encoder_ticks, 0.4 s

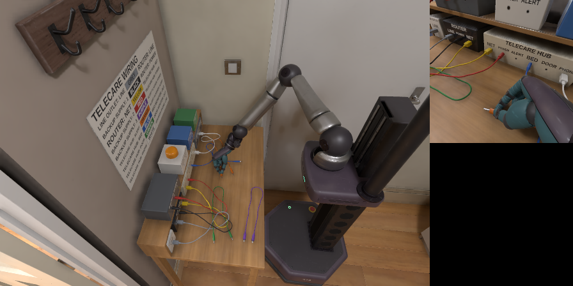R joints 60 73 43 100 25 14 -69, 528 -51 819, -10 50 -86, 98 19 0, 0, tips 17 43 124, 17 52 124, 6 45 65, -10 42 57, -22 41 52. Torso joints 731. Base. Camera 394 685 1845, 14 -67 -73, -99 -13 -6
2732,2876,2536,3186,2330,2204,1259,0,17,43,124,17,52,124,6,45,65,-10,42,57,-22,41,52,731,0,0,2048

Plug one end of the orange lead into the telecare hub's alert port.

2751,2824,2533,3184,2331,2259,1280,1,15,37,124,16,58,125,6,42,70,-10,41,63,-21,39,57,731,0,0,2048
